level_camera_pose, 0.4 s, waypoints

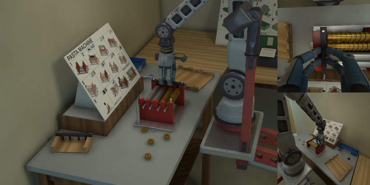R 89 857 1731, 1 100 5, -35 5 -94, 9, tips 18 -12 146, 18 13 146, -18 12 146, -18 -12 146. Base. Camera 976, -2 46 89, 100 5 0
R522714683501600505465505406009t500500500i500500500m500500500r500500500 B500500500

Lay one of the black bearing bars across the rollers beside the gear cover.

R522714683502600505465505406017t500495500i500505500m500505500r500495500
